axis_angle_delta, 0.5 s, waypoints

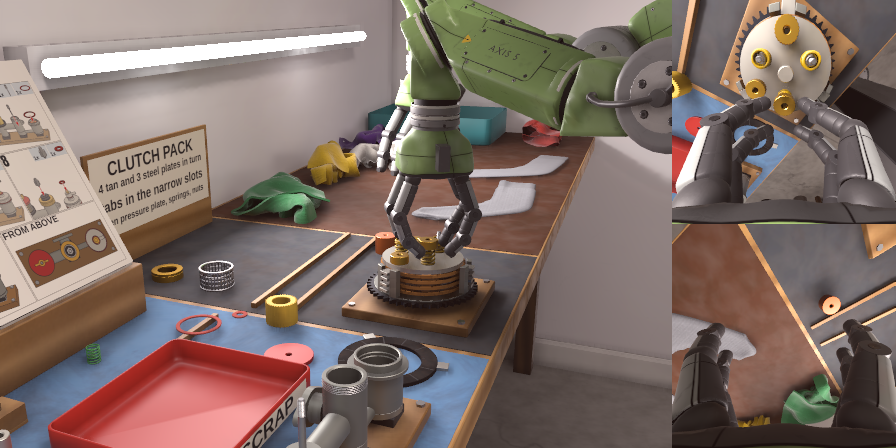R 415 -336 141, 0 0 -100, 63 78 0, 126, tips 18 -74 147, 18 74 146, -18 74 146, -18 -74 147. L 354 -13 104, 0 0 -100, -93 -37 0, 29, tips 19 22 146, 18 -23 146, -18 -20 146, -18 20 146. Base. Camera 247 833 391, 25 -92 -29, -96 -26 -1

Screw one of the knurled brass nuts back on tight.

right position: 0.0 0.0 0.0; rotation: 0.78 -0.61 0.12 0.2; thumb: 0.0 0.0 0.0; index: 0.0 0.0 0.0; middle: 0.0 -0.1 0.1; ring: 0.0 0.0 0.0
left position: -1.1 -1.2 0.0; rotation: 0.00 0.00 1.00 54.2; gripper: 1.7; thumb: 0.0 -0.6 0.0; index: 0.0 0.5 0.0; middle: 0.0 0.5 0.0; ring: 0.0 -0.5 0.0
base: 0.0 0.0 0.0
